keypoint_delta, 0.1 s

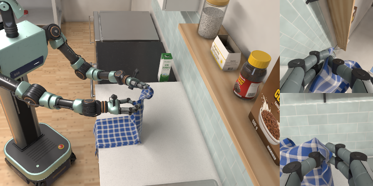R 73 995 972, 99 0 14, 14 0 -99, 0, tips 0 -7 146, 12 6 148, -12 5 147. L 123 1019 1141, 61 -34 -71, -74 -55 -37, 0, tips 0 7 146, 12 -3 148, -12 -4 146. Camera 2194, 6 68 73, 100 -9 0

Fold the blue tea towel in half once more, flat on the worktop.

R499501500t500518490i500484493m500485493 L499501500t500482491i500515492m500511494
